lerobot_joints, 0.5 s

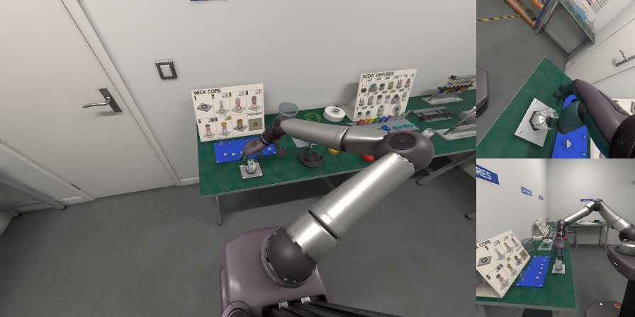R joints 63 59 72 103 -23 52 -83, 476 7 892, 7 -1 -100, -2 100 -1, 31, tips 15 24 125, 24 70 125, 6 70 125, -10 40 66, -21 39 60. Torso joints 638. Base. Head -9 52. Camera 17 141 1517, 61 -9 -78, -15 -99 0
{"j1.pos": 62.6, "j2.pos": 58.7, "j3.pos": 71.7, "j4.pos": 103.4, "j5.pos": -22.6, "j6.pos": 52.0, "j7.pos": -82.7, "grip.pos": 32, "thumb_x.pos": 15.1, "thumb_y.pos": 23.8, "thumb_z.pos": 124.8, "index_x.pos": 24.2, "index_y.pos": 69.7, "index_z.pos": 125.3, "middle_x.pos": 5.9, "middle_y.pos": 70.0, "middle_z.pos": 125.2, "ring_x.pos": -10.1, "ring_y.pos": 40.1, "ring_z.pos": 65.9, "little_x.pos": -21.0, "little_y.pos": 39.0, "little_z.pos": 59.5, "t1.pos": 637.9, "forward.pos": 0.0, "left.pos": 0.0, "turn_left.pos": 0.0, "pan.pos": -8.6, "tilt.pos": 51.6}

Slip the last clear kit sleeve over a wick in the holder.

{"j1.pos": 59.6, "j2.pos": 59.8, "j3.pos": 71.5, "j4.pos": 100.5, "j5.pos": -23.5, "j6.pos": 52.7, "j7.pos": -81.2, "grip.pos": 34, "thumb_x.pos": 14.8, "thumb_y.pos": 23.0, "thumb_z.pos": 124.0, "index_x.pos": 24.1, "index_y.pos": 70.0, "index_z.pos": 125.3, "middle_x.pos": 5.9, "middle_y.pos": 70.1, "middle_z.pos": 125.6, "ring_x.pos": -10.2, "ring_y.pos": 40.1, "ring_z.pos": 65.9, "little_x.pos": -21.3, "little_y.pos": 39.1, "little_z.pos": 58.9, "t1.pos": 637.8, "forward.pos": 0.0, "left.pos": 0.0, "turn_left.pos": 0.0, "pan.pos": -8.6, "tilt.pos": 51.6}
